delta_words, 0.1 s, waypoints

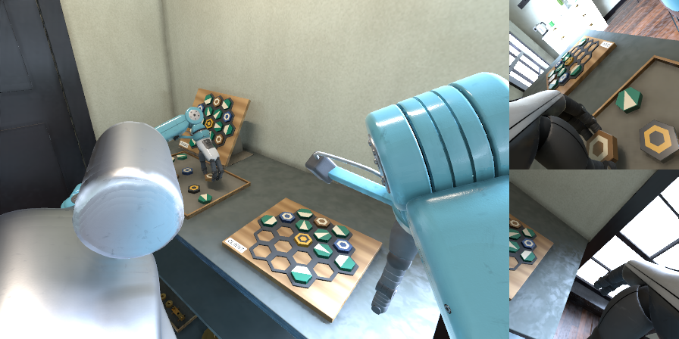R 190 254 222, 0 100 0, 83 0 56, 96, tips 15 -12 123, 21 106 124, 4 106 125. L -153 492 889, 0 100 0, -73 0 69, 39, tips 15 -19 124, 21 -73 125, 4 -74 125. Base. Camera 550, 1 46 89, 100 -3 0

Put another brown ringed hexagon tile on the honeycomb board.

R right 0 L right 25 up 6 near 29 tipaway 0 close 14t501486497i500509498m500505499 B500500500
